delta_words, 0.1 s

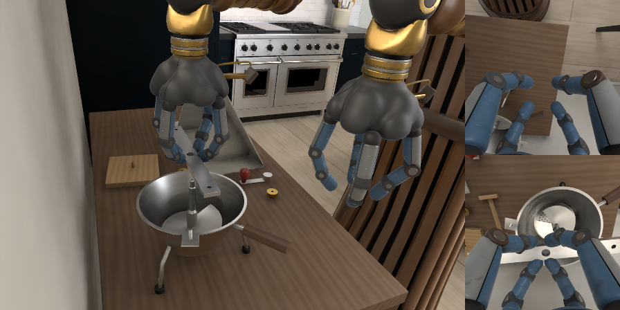R -64 296 563, 0 100 0, -48 0 -88, 29, tips 0 -25 176, 23 -6 175, -5 23 175, -22 10 175. L 216 291 466, 0 100 0, 95 0 -31, 49, tips 0 35 179, 34 0 179, 0 -34 179, -34 0 179. Camera 508, 3 47 88, 100 -6 0

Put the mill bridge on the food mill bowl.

R right 3 down 1 near 13 cw 6 close 15t498521488i478521486m521481488r519475488 L right 0t500500500i500500500m500500500r500500500
